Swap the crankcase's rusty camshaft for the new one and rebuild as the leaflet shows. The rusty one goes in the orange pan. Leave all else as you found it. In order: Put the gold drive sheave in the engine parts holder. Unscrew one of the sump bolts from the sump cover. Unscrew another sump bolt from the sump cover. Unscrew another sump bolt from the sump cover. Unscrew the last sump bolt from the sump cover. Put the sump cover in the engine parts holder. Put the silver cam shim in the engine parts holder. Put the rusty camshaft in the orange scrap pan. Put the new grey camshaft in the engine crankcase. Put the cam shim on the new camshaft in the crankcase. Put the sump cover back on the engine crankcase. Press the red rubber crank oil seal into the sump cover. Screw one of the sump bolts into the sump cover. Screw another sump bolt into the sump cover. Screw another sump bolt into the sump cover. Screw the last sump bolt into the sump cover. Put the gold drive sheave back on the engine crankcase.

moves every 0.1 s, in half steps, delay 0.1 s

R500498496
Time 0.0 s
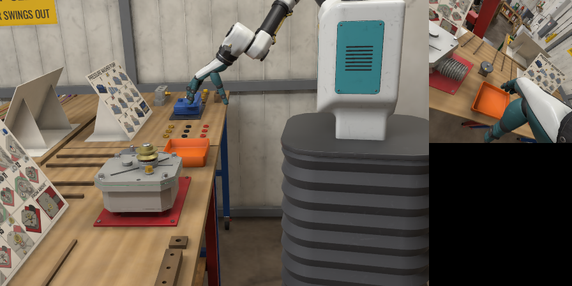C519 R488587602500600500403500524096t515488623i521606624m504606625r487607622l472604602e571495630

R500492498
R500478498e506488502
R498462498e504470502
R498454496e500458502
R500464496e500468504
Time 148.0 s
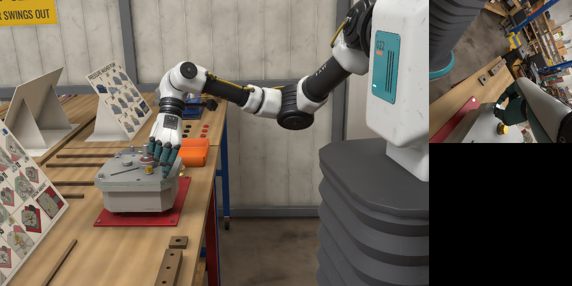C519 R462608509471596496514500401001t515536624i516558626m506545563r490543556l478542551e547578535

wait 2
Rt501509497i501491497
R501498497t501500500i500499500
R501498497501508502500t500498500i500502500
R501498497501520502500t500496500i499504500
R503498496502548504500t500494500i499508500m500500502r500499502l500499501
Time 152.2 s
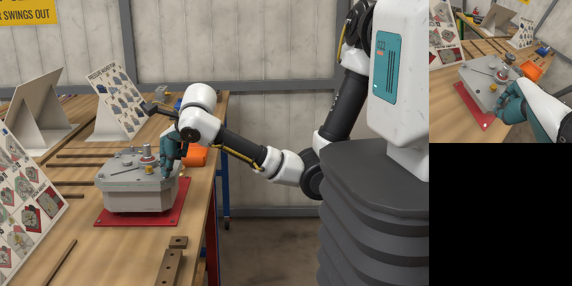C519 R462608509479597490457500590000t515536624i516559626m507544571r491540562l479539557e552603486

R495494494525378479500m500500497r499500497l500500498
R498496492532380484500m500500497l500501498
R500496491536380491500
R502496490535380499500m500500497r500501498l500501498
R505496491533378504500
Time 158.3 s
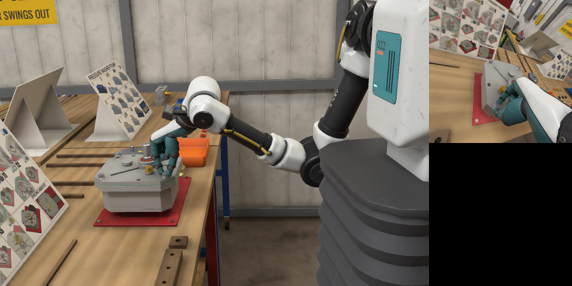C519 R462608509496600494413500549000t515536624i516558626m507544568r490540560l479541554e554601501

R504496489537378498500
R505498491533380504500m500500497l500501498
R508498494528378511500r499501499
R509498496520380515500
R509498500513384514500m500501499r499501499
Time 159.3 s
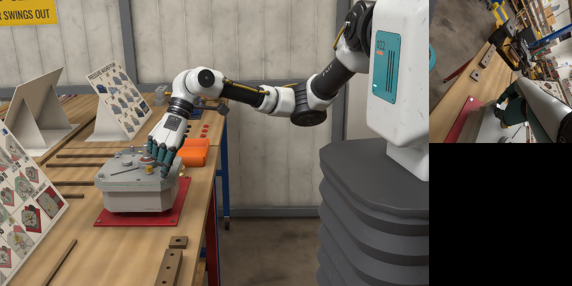C519 R462607509470595503494501400001t514535624i516558626m507545563r490542556l478542551e550577537

R500496500498462496500
hold
Rt502517494i503483493r500501499
hold
hold
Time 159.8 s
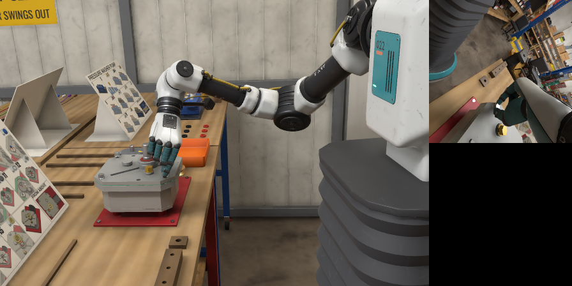C519 R462607509472596495517500401001t515535624i516557625m507545563r490543556l478542551e545578534

R502498499500498500500t502511496i502489496
R502498499500500500500t500503499i500497499
R501498497500508500500t500498500i500501500
R503498496501522502500t500497500i500503500
R503498496502548504500t500494500i499507500m500500501r500499501l500500501
R503498496502574504500t500494500i499507499m500498504r500498504l501498503
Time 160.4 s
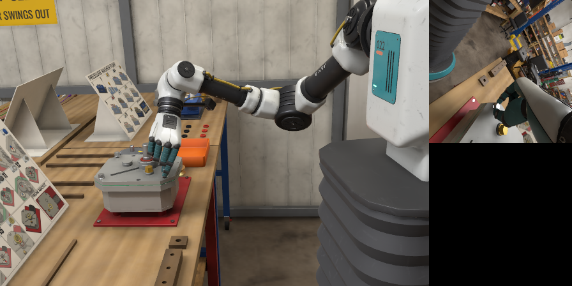C519 R462608509471596498508500400005t515532624i516560626m507545563r490543556l478542551e549577537

R503496492501590502500t500497501m500499503l501497504
R502494490498598501500i500501500m499499507r500499507l500499502
R497494490496606495500t500501500m499500505l501498503
R494496492491610491500m500500503r500500504l500500502
R491496495485612487500m500500502r500500502
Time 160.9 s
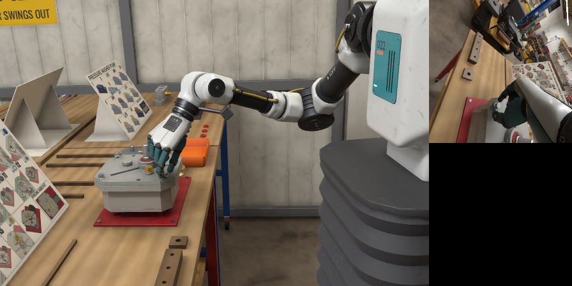C519 R463607509478596516442500419011t515528625i515566625m506543570r490540563l478539555e560582536

R493496499479614488500m500500502r500500502l500500502
R496498502473616491500m500500502
R499498503471614494500m500500502l501500502
R499498503470612501500
R502496504468614507500m500501502
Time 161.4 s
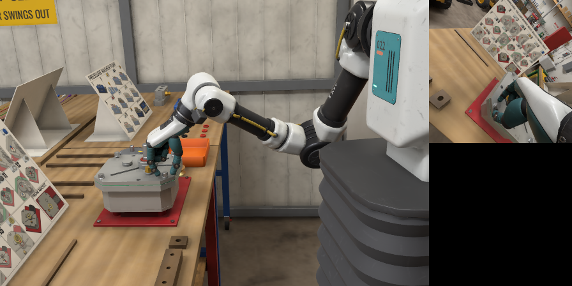C519 R462607509500600504400500509010t515529624i515566625m506543573r490540566l479539559e555599509

R505498502471614514500
R506498499475616517500
R507500497481614520500
R506500495487612520500
R505500493494600516500
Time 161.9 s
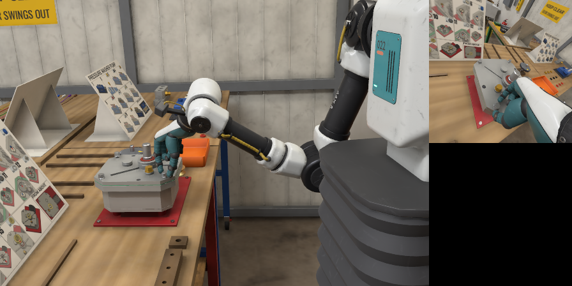C519 R462607509483598488442500582011t515529624i515566625m506544574r490540566l479539559e553603491

R503498492498582510500
R501498493500552504500
R500498496501524502500
R501498497500506500500
hold
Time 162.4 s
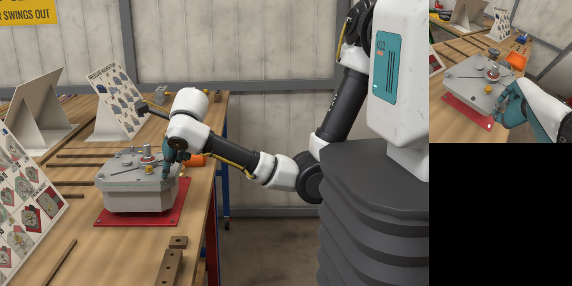C519 R462608508470595499497500600011t515529624i515566625m506544575r490540566l479539559e547602477

hold
R503498496500498500500t500504500i500495500
hold
R502498499500496500500t500504500i500495500
R502496499500496500500t500504500i500499500
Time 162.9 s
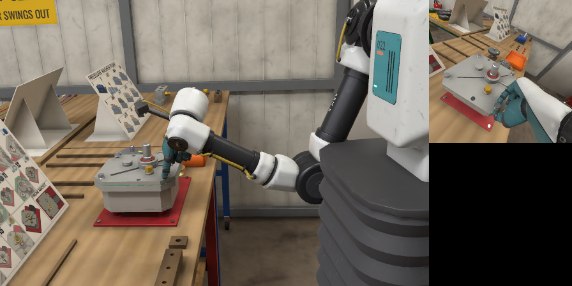C519 R462608508470595499496500600006t515532624i515562626m506544575r490540566l479539559e547602477

R502496499500496500500t500504500
R501496497500496500500t500504500
R501498497499492498500t500504500
R502498499501484497500t500504498i501493498m500500499r500500499
R501496502502462495500t501510496i502486495m500500497r500500497l500501498
